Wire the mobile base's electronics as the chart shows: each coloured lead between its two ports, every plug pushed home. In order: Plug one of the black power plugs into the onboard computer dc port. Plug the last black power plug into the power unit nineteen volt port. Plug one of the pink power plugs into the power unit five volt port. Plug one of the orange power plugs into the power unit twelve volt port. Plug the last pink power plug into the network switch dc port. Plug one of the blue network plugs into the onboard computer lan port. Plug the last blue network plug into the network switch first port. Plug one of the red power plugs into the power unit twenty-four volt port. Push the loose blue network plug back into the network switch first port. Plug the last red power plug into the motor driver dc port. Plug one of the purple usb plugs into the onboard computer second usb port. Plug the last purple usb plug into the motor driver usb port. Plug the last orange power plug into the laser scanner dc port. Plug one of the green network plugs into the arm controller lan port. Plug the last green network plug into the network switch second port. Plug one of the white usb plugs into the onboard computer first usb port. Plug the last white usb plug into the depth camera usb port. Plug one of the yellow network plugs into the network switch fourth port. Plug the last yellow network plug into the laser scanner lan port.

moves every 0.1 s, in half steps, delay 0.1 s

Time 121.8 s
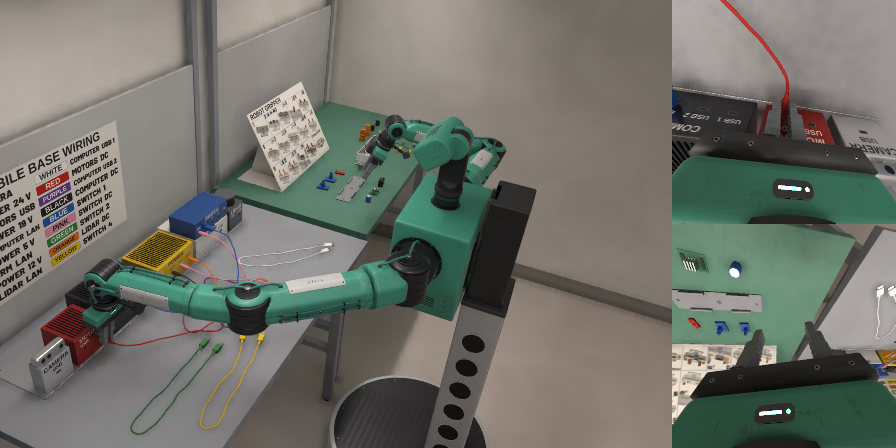C532 R549753746459591503493500400060e662722748 L374783539489599505461501408010e470724512

L485498506499500503500
L482498508500498504500
L480498509
L485498506
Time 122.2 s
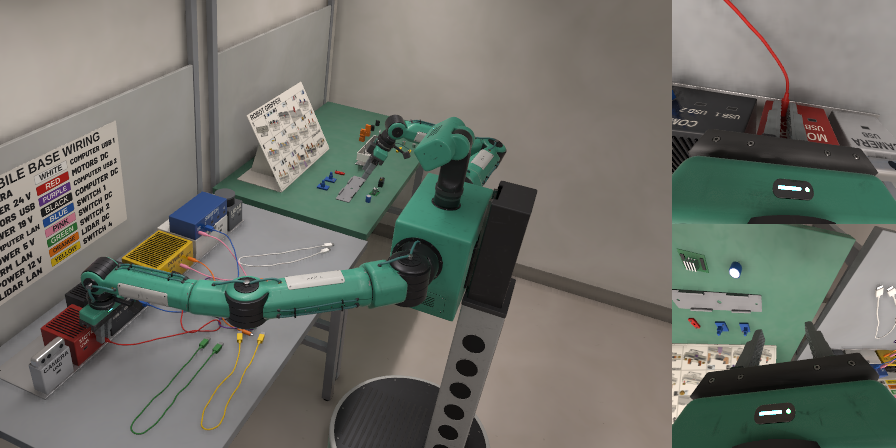C532 R549753746459591503493500400060e662722748 L372783540489599504461500408010e468724517

hold
hold
L496498502e500494489
Re500492500 L502498499502500504500e507490480
